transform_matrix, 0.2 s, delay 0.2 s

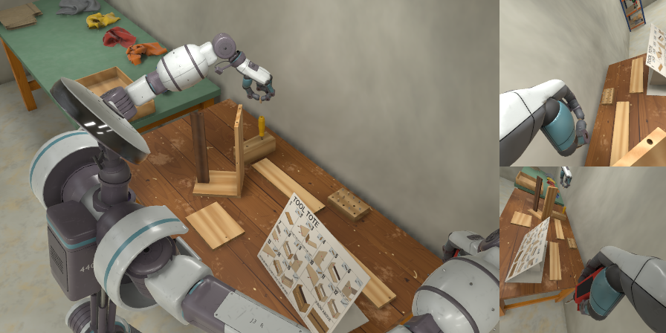R 636 -615 454, -1 -1 -100, 64 77 -1, 34, tips 7 29 151, 30 80 153, 7 88 154. L 803 330 427, 14 -2 -99, -59 80 -10, 0, tips 24 -46 133, 27 -69 135, 9 -56 78. Base. Camera -249 -894 1500, 47 58 -66, 77 -64 -1
right matrix: -0.770 0.638 -0.010 0.636 0.638 0.770 -0.008 -0.615 0.003 -0.012 -1.000 0.454; gripper: 0.034; thumb: 0.007 0.029 0.151; index: 0.030 0.080 0.153; middle: 0.007 0.088 0.154
left matrix: -0.795 -0.590 0.138 0.803 -0.598 0.802 -0.016 0.330 -0.101 -0.095 -0.990 0.427; gripper: 0.000; thumb: 0.024 -0.046 0.133; index: 0.027 -0.069 0.135; middle: 0.009 -0.056 0.078
base: 0.000 0.000 0.000

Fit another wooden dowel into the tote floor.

right matrix: -0.770 0.638 -0.010 0.636 0.638 0.770 -0.009 -0.615 0.002 -0.013 -1.000 0.456; gripper: 0.019; thumb: 0.021 0.075 0.134; index: 0.030 0.053 0.141; middle: 0.007 0.069 0.148
left matrix: -0.856 -0.515 0.048 0.754 -0.517 0.853 -0.064 0.390 -0.008 -0.080 -0.997 0.435; thumb: 0.025 -0.050 0.130; index: 0.028 -0.064 0.132; middle: 0.009 -0.055 0.079
